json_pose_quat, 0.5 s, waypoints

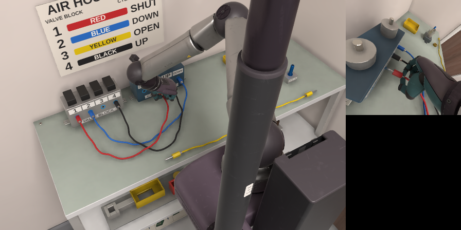R 584 -20 38, 16 5 -99, -2 -100 -5, 0, tips 18 35 106, 19 55 108, 7 45 64, -10 43 57, -22 42 51. Base. Camera -266 365 964, 60 -30 -74, -47 -88 -3
{"arm": {"position": [0.584, -0.020, 0.038], "rotation": [0.025, -0.996, 0.011, -0.082], "gripper": 0.000, "thumb": [0.018, 0.035, 0.106], "index": [0.019, 0.055, 0.108], "middle": [0.007, 0.045, 0.064], "ring": [-0.010, 0.043, 0.057], "little": [-0.022, 0.042, 0.051]}, "base": [0.000, 0.000, 0.000]}

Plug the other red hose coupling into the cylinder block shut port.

{"arm": {"position": [0.595, -0.020, 0.039], "thumb": [0.018, 0.040, 0.104], "index": [0.019, 0.050, 0.105], "ring": [-0.010, 0.043, 0.056], "little": [-0.022, 0.041, 0.051]}}
